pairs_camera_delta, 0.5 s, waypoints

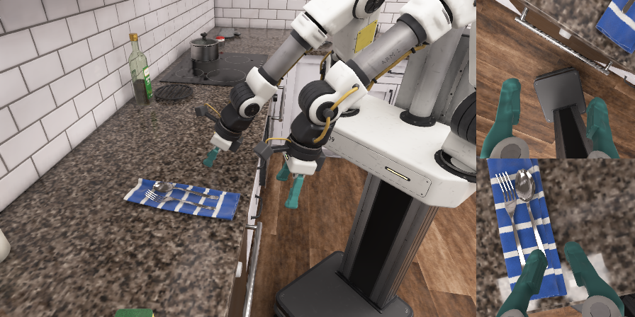R -72 -2 809, -47 68 57, 21 -54 82, 20. L 101 62 631, -21 82 54, -9 -57 82, 72. Camera 557, 0 -83 -56

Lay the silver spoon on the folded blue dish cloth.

R: position x=+59 y=-51 z=-4 rotation rx=+0.4 ry=+0.2 rz=-0.1 | L: position x=+0 y=+0 z=+0 rotation rx=-0.1 ry=+0.0 rz=+0.1
